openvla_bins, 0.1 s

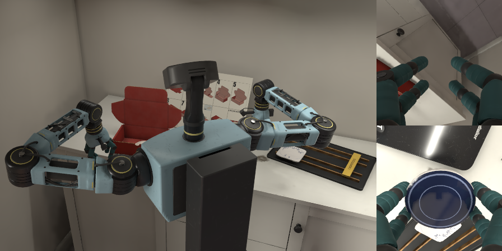R 306 40 1764, 0 86 51, -11 -51 85, 73, tips 19 -43 131, 19 46 131, -19 47 132, -19 -44 131. L -322 113 1527, 7 73 68, -87 37 -32, 28, tips 19 22 131, 19 -22 131, -19 -23 131, -19 22 131. Base. Camera 1056, 1 -86 -51

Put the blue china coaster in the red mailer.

110 127 129 128 117 121 134 128 128 128 128 128 128 128 128 128 128 128 128 128 128 128 128 128 128 63 128 128 128 128 128 128 128 128 128 128 128 128 128 128 128
